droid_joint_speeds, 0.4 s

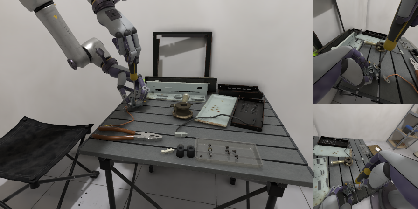R joints -26 89 40 130 -83 -26, 566 25 183, 23 2 -97, -21 -98 -6, 14, tips 13 35 136, 24 68 138, 5 63 137, -11 28 71. L joints 17 95 61 -112 -35 83, 602 62 23, -30 -55 -78, -88 48 0, 31, tips 17 -29 136, 24 -73 137, 5 -78 137, -11 -28 70. Camera 145 -487 320, 66 63 -40, 69 -72 -1

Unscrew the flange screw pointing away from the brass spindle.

[0.00, 0.05, -0.16, 0.06, -0.13, 0.04, 1.00, 0.000, 0.000, 0.000, 0.000, 0.000, 0.000, 0.000, 0.000, 0.000, 0.000, 0.000, 0.000, 0.00, 0.00, 0.00, 0.00, 0.00, 0.00, 0.86, 0.002, -0.006, -0.004, 0.000, 0.005, 0.000, 0.000, 0.002, -0.001, 0.000, 0.000, 0.000]
